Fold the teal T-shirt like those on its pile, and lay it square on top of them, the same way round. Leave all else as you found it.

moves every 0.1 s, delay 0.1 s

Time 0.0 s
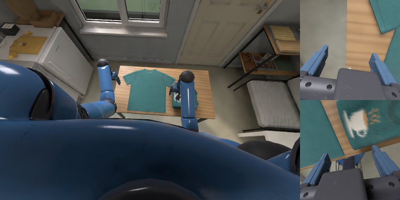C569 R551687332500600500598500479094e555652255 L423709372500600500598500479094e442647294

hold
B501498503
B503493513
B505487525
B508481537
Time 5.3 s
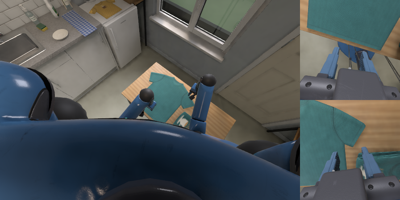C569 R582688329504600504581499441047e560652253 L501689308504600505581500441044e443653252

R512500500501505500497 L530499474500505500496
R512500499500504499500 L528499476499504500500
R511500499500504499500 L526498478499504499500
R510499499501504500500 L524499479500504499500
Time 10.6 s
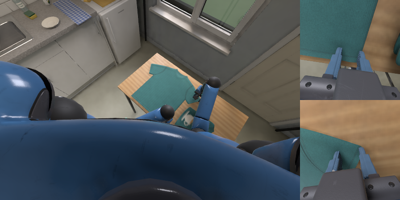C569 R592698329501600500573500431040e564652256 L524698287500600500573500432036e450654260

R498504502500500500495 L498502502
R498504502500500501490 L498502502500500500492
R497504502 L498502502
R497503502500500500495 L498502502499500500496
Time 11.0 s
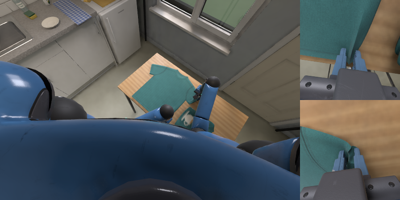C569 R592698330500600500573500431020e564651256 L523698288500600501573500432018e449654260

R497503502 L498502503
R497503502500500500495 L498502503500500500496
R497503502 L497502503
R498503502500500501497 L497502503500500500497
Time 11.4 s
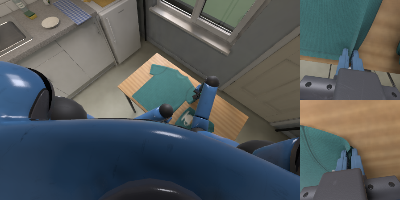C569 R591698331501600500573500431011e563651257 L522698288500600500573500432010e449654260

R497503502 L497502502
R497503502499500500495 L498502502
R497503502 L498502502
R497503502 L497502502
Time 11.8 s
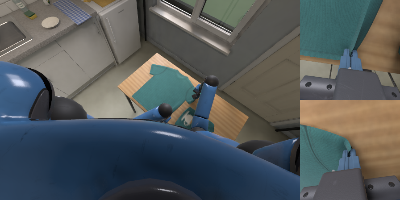C569 R590698332500600500572500431004e563651257 L521698289501600500573500432005e448654259

hold
hold
hold
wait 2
R498498502501499499500 L499500501499500499500
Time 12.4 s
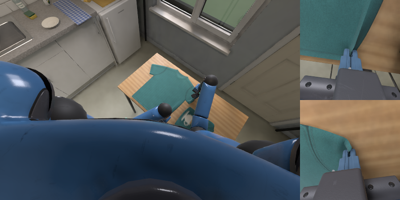C569 R589698332500600499573499431004e563651258 L521698289501600500573500432005e448654259

R497492504501499497500 L498497501498500497500
R496487505500500495500 L498495501498500496500
R495484505500500494500 L499493501498500496500
R494483506501500494500 L499492502497500495500
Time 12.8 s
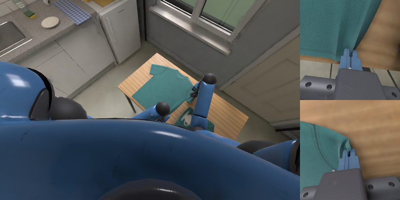C569 R588694333506600500573496432004e562651257 L520696289505600497573495432005e446654258

R492483508501500494500 L498491502497500495500
R489483510501499493500 L497492502497500494500
R487483511501499493500 L497492503497500494500
R486484513501499493500 L496492504496500494500
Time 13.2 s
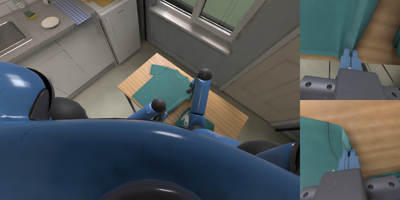C569 R583686337516599502572490432004e561651260 L519693290513599493572485432005e444653256

R485486515501499492500 L495492504496499494500
R483487516500499492500 L495494504496499494500
R481489517500499492500 L496495504496500493500
R479492519500499493500 L495496505495500493500
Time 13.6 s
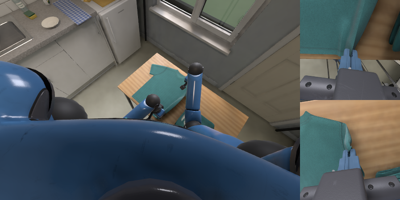C569 R576680344527596503572482433004e558649265 L517690292523596487571474434005e442653254

R478495521499499494500 L495496505495500494500
R478498521498499495500 L495497505495500494500
R479500520497500495500 L495499504495500494500
R480503519497500496500 L495501504495500494500
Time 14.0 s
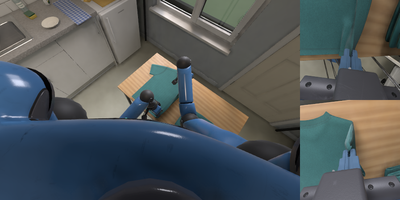C569 R567679353536593501570474434004e553646274 L515688294532592479567462437005e442653251

R480506519497500497500 L495501504495500494500
R481509517497500496500 L495502503495500495500
R483510516497500496500 L495503503495500495500
R485512514497499497500 L496504503495500495500
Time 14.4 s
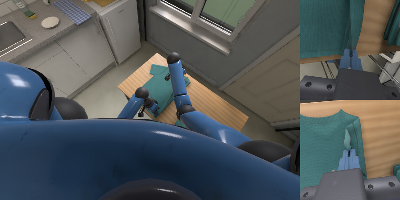C569 R558682361542591496568466435003e548640284 L513689296540587472564452440005e443653249

R487513512497499497500 L497504503495499495500
R489513510497500497500 L497504502496499495500
R492513508497500497500 L497505502496500495500
R493513506497500498500 L498505502496500496500
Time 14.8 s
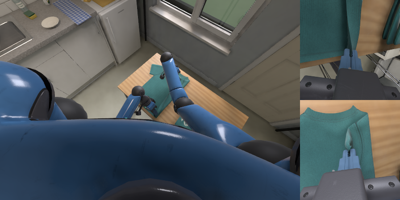C569 R553687366546588492566459437003e544634292 L512691297547582466560443444005e444653248

R494512505498500498500 L498505502497500497500
R495510504499500498500 L499504501497500497500
R496509503498500498500 L499504500497500497500
R498505502
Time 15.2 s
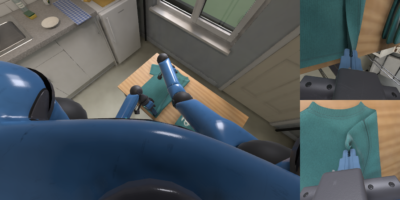C569 R551693368549586489565455439003e541629297 L511693298551577462557437447005e445653249

hold
hold
hold
hold
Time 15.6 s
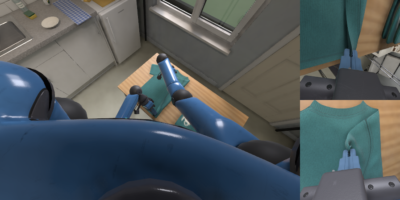C569 R550694369550586488565454439003e540627299 L511693298552576461556436448005e445653249

hold
R500500500500500500515 L500500500500500500507
R500500500500500500509
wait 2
L500499500500501500506
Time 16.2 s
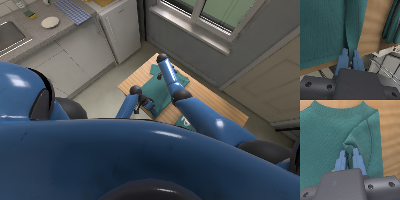C569 R550694369550586488565454439019e541627299 L511693298552576462556436448012e445653249

R499500500501500502497 L499500501502501503500
R498500501502501504511 L499500502505501506506
R498500502501501504500 L498500502505501507500
R497500503501501505518 L496500504505500508506
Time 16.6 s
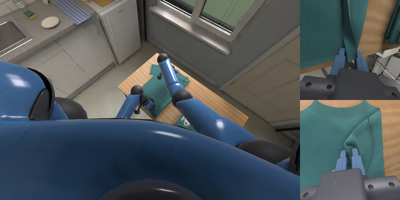C569 R550694369546588489566458438016e541628299 L510693298547581464559442444024e445653249

R495501504502501505500 L494500505505500508500
R494501506502501505505 L494501506506501508503
R492501509503501507500 L492501507507501510500
R489501511505501509505 L490501509509501512503
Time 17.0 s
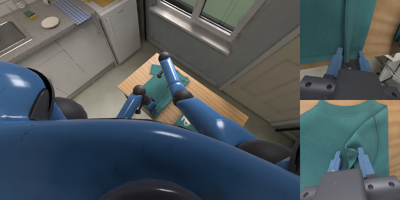C569 R548694371539592491568465436035e542627299 L508694301536589471565455439033e445653250

R487501512506501511500 L488502510509501513500
R487501513505501511500 L487501511509501512500
R488500512504500508500 L488500511507500509500
R489500511504500505500 L490501510505500506500
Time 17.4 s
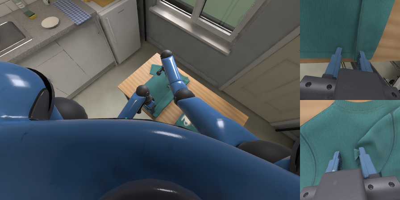C569 R543695376526597497571479433040e543627300 L503694305520596482570473434036e445653252

R490500510504500504500 L490501509504500505500
R491499509503500505500 L491500509504500505500
R493498508503500505500 L492499508504500505500
R494498506503500504500 L493499508504500504500
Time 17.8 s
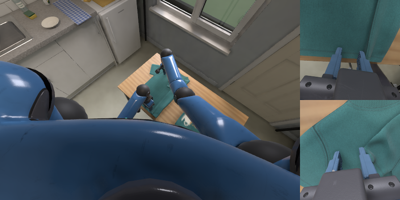C569 R538695381519598502572488432040e543625302 L499695309512599489572484433036e446653253

R495497505503500503500 L494498507505500503500
R496495504503500502500 L495495507506500501500
R497491503504500501500 L495491506506500501500
R497487502504500501500 L495488506506500501500
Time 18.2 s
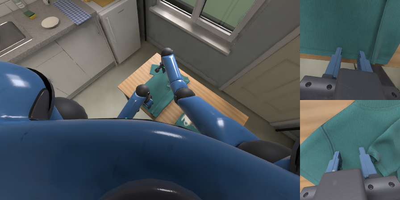C569 R536693383514599508573495431040e543626301 L496693313508600498573493432036e445653252

R498485501503500501500 L497485506506500501500
R499484501503500501500 L497484505506500501500
R500490501 L499490503
hold
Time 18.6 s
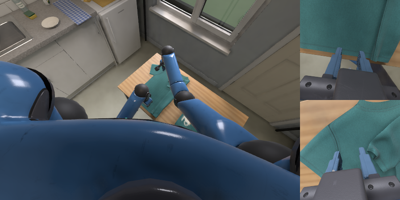C569 R535686384512598513573500431040e544629298 L494687315506600506573500431036e444653251

R500500500
hold
R501500498 L501500498
R505500492499500501500 L507501491
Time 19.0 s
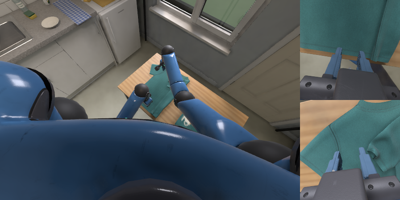C569 R535686384512598513573500431040e544629298 L494687315506600506573500431036e444653251

R510500486498500502500 L514502484499500501500
R512501485497500503500 L516503482
R511503485497500503500 L516503484499500501500
R510504487498500502500 L513504485498500501500
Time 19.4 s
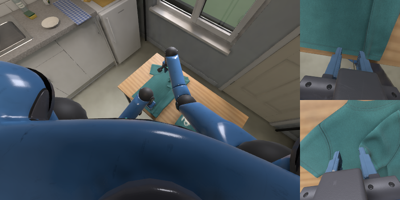C569 R539687379509599509573500431040e546632295 L500688309505600505573500431036e443653252

R508504489498500502500 L511505487498500501500
R506504490497500502500 L510506489
R505505491497500502500 L509507490499500501500
R505510493497500502500 L507509492498500501500
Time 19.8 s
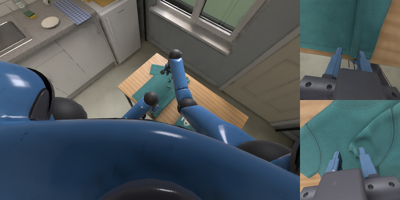C569 R543689374506600506573500431040e549635291 L505690304503600504573500432036e443653253

R504515494497500503500 L505511494498500501500
R503516495498500503500 L504512495498500501500
R502514497498500502500 L503510496498500501500
R499507500 L500506500499500501500
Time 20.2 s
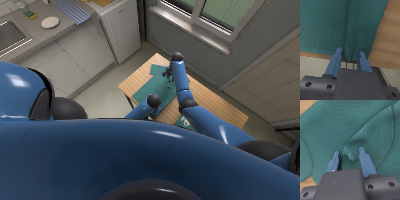C569 R544695371502600502573500431040e551636290 L507695301501600501573500432036e443653254

R496501504 L497502503
R493500507 L494500506
R492500508 L492499508
R491499509 L491499509
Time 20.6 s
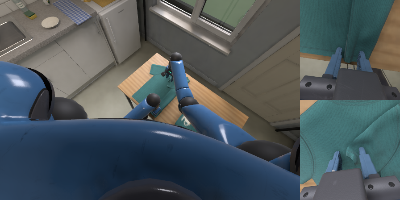C569 R542696373502600501573500431040e550635293 L505696303500600500573500432036e444653254

R490499510 L491500508
R490499510 L491500508
R491499509 L491499508
R492499509 L492500507
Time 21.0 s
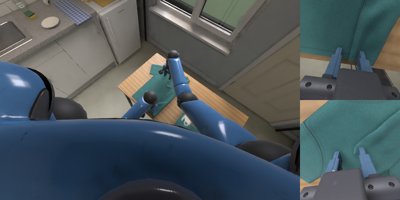C569 R538696377502600501573500431040e548630297 L502696307500600500573500432036e444653253

R492499510501500499500 L492500507
R493500508 L492500508
R494499507 L492500508
R496497506502500499500 L493498507501500499500
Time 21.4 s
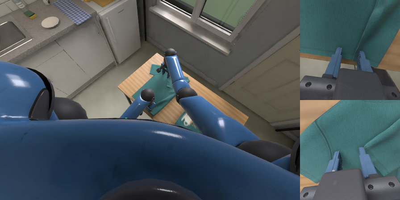C569 R535696381503600502573499431040e546626302 L498696310500600500573500432036e444653253

R497494506504500498500 L493494507502500498500
R498491504504500497500 L493489507502500498500
R498486504503500496500 L494486507503500499500
R499483503503500497500 L495483508503500499500
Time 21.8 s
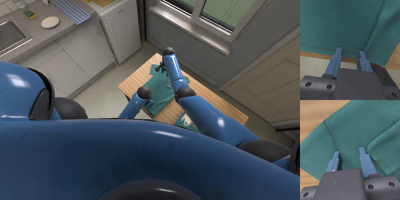C569 R534693384506600507573500431040e545626302 L495693313503600502573499432036e444653252

R499483502503500497500 L495483507502500498500
R500490501 L497489505
R500496500
hold
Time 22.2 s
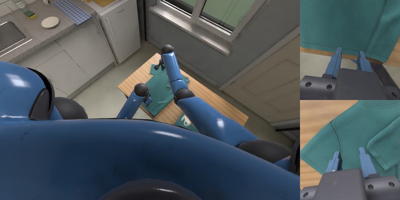C569 R533687385510599510573500431040e543627300 L493687316505600505573500432036e445653252

hold
B501501501
R500500500 B505507511
B513518527
B520528540
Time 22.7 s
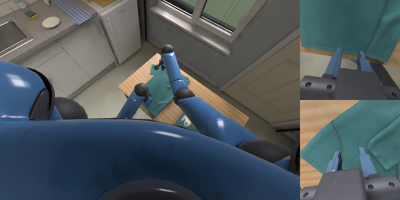C569 R533687385509599510573500431040e542627301 L493687316505600505573500432036e444653253

B522533545
B520530542
B513520528
L503497495 B505507512
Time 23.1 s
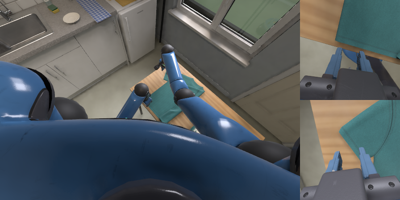C569 R534688384510599509573499431040e545626298 L494688315505600504573499432036e446653250

hold
hold
hold
hold
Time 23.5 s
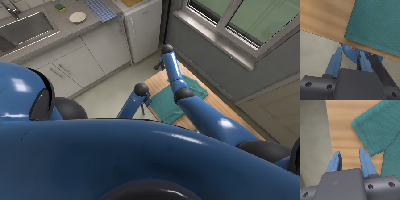C568 R533687385510599510573500431040e542627302 L493687317505600505573500432036e443653254

hold
hold
hold
hold
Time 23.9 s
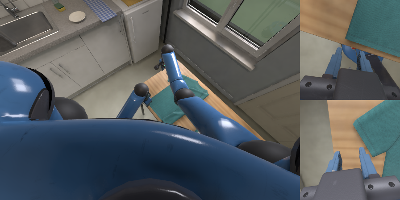C569 R534688384510599509573499431040e545626299 L494687315505600505573499432036e446653251

hold
R506502500499501501500 L502502502500501500500
R512504501499502501500 L504504505499502501503
R517505501499503501500 L507505507499503501500
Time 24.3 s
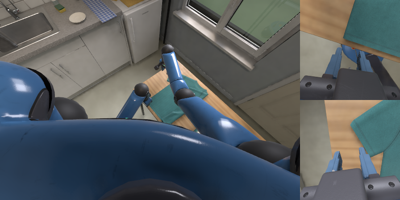C569 R534688385509599509572500431040e543626301 L493687316505600505573500431036e445653253

R519505501498504502500 L510505507499504501500
R521505500498504503500 L511506506499504501495
R522506499498504503500 L511507506499504501500
R519507499497505503500 L509508505498505502500
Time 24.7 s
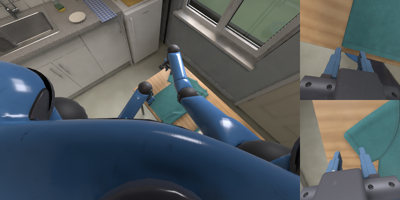C569 R542690385507600506569500427040e548626302 L498690319503600503569500427039e448654257

R515506500497505503500 L507508505498505502504
R510506501498505502500 L505508504499505501500
R507507500498505502500 L503508502499505501500
R504507499498503502500 L502507500
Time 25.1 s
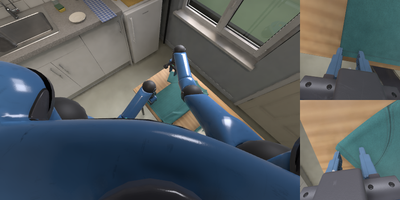C569 R549693384503600502563500422040e552624304 L501694321501600500563500422033e451654260

R502507500 L501507500
R501507500 L501506500
R501506500 L500506500
R500505500500500501500 L499505500
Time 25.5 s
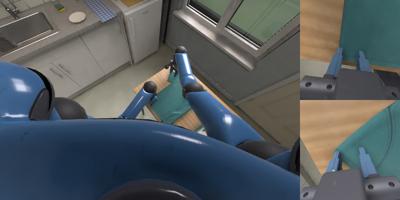C569 R551697385501600500561499421040e553621306 L502697321500600500561500421033e452654261

R500504500 L499504500
R500503500
hold
hold
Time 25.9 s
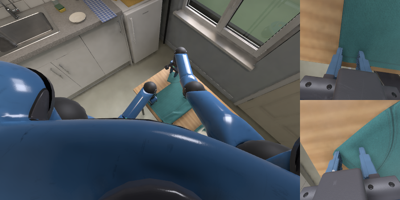C569 R551698385500600500561500421040e554621308 L502698322500600500561500421033e452654261

R500502500499500500495 L499502501500500500496
hold
hold
R500502500500500500497
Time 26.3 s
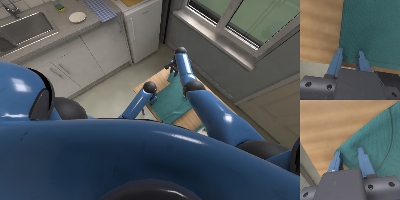C569 R551698385500600499561500420036e554620308 L502698322501600500561499421029e452654261

L500502500
hold
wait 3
R500502499500500500505
hold
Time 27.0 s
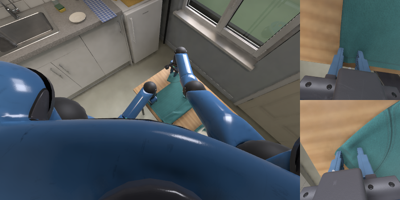C569 R551698385500600500561500420033e554620308 L502698322501600500561500421029e452654261

hold
hold
R500502500500500500497
hold
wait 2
